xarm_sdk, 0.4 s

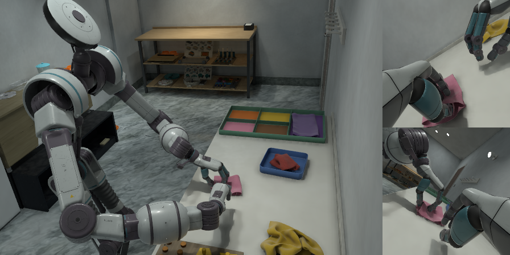R 670 -132 62, 12 58 -81, 17 79 59, 12, tips 22 42 153, 30 74 155, 6 74 154. L 624 20 34, 24 2 -97, -97 -7 -24, 21, tips 21 -37 153, 30 -78 154, 6 -78 154. Base. Camera 842 -1306 1024, -21 87 -45, 98 20 -7
right.set_servo_cartesian([670.4, -132.3, 61.8, 143.9, 0.1, 168.0])
right.set_gripper_position(87)
right.move_thumb(21.6, 41.6, 153.1)
right.move_index(29.9, 74.2, 154.7)
right.move_middle(5.8, 74.2, 154.4)
left.set_servo_cartesian([623.9, 19.8, 33.6, -166.0, 0.2, -86.0])
left.set_gripper_position(148)
left.move_thumb(20.9, -37.2, 153.1)
left.move_index(29.9, -78.5, 153.9)
left.move_middle(5.6, -78.3, 154.4)
base.move(0.0, 0.0, 0.0)

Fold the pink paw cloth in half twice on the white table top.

right.set_servo_cartesian([670.7, -132.2, 61.9, 143.9, 0.1, 168.0])
right.set_gripper_position(86)
right.move_thumb(21.7, 41.3, 153.2)
right.move_index(29.9, 73.7, 154.2)
right.move_middle(5.8, 74.1, 154.5)
left.set_servo_cartesian([622.0, 19.8, 33.5, -166.1, 0.2, -86.0])
left.set_gripper_position(178)
left.move_thumb(21.0, -35.7, 153.5)
left.move_index(29.9, -80.5, 154.9)
left.move_middle(5.6, -81.3, 154.2)
base.move(0.1, -0.2, 0.0)
